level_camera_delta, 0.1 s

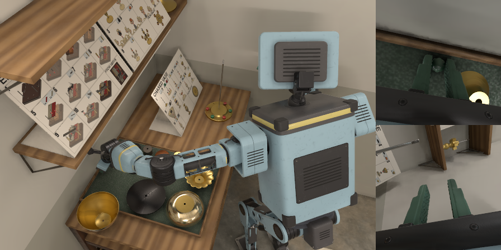R 355 933 1246, -87 -34 37, 31 -94 -13, 29. L -428 1250 856, -39 91 12, 31 0 95, 20. Base. Camera 1274, -1 74 67, 100 1 0

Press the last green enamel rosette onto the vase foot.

L500499500500500500480 B500500500
